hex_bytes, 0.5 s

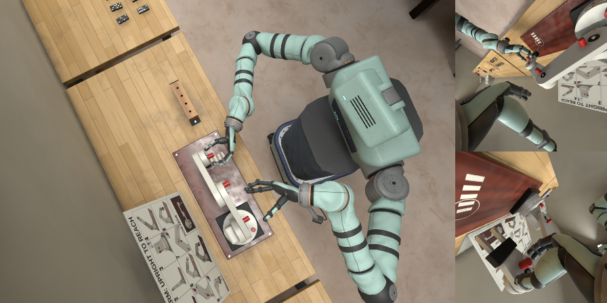R -53 1099 146, -87 -1 -50, 50 0 -87, 43, tips 13 12 105, 18 68 106, 4 67 106. L 82 880 -14, -88 0 -47, 40 -53 -74, 81, tips 13 11 103, 18 -89 104, 3 -90 105. Base. Camera 2055, 0 99 14, 100 0 0

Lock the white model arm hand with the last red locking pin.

7F17F879780080080059C800800800800800800800800800800800800800800800000800800800800800800800800800800800800
